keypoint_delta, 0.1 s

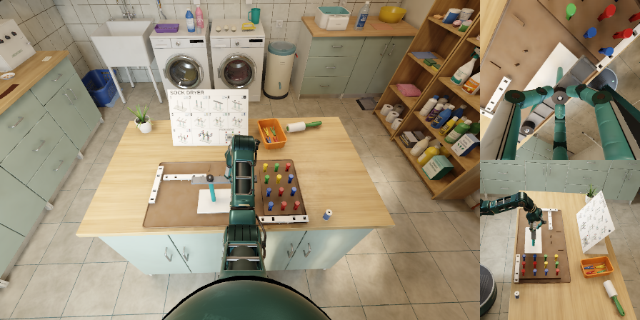R -7 679 513, 0 100 0, 20 0 -98, 25, tips 0 -21 152, 18 10 152, -19 11 152. Base. Head 5 49. Camera 1735, 0 75 66, 100 0 0

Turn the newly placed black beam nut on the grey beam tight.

R499501500492500503508500498t500498500i502501499m500501499 B500500500
